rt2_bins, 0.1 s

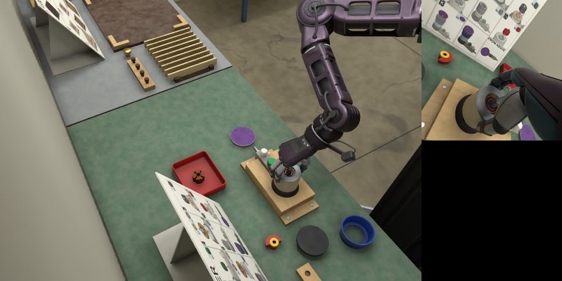R 447 -187 98, 0 0 -100, 96 -27 0, 54, tips 8 6 104, 21 72 105, 7 74 105, -8 36 47, -18 35 43. Base. Camera 871 155 861, -31 -55 -78, -87 49 0

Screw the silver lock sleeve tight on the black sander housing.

0 129 128 128 128 128 127 129 128 128 128 128 128 128 128 128 128 128 128 128 128 128 128 128 128 128
